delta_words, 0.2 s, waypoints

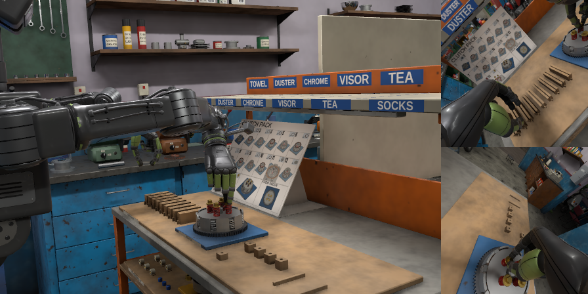R 6 290 1135, 0 100 0, 21 0 -98, 0, tips 14 35 124, 17 55 125, 6 45 63, -10 43 56, -22 42 51. L -242 226 1397, -1 100 -2, -97 -2 -26, 21, tips 15 -29 125, 24 -65 126, 6 -64 125, -10 -41 66, -21 -39 59. Base. Camera 398, -1 14 99, 100 5 0

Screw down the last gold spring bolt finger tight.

R left 1 down 1 away 1 tipaway 0t505514496i502488496m500500500r500499501l500500500 L right 0t500500500i500501500m500500500r500500500l500500500 B500500500
